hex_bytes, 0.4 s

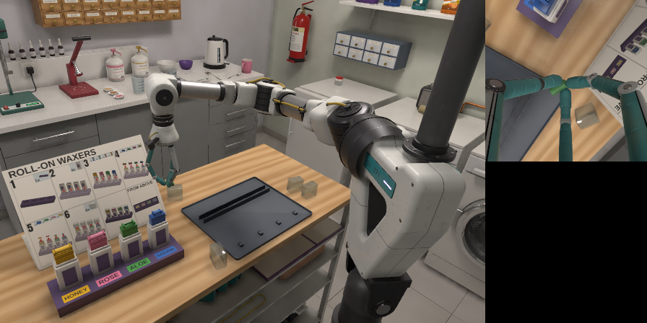R -204 620 931, 0 100 -1, -69 0 72, 7, tips 0 -13 199, 5 3 198, -9 5 199. Base. Camera 811, 3 49 87, 100 -6 0

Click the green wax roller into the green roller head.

A9C6B677B8037F96A8FFF800800800800800800800800800800800800
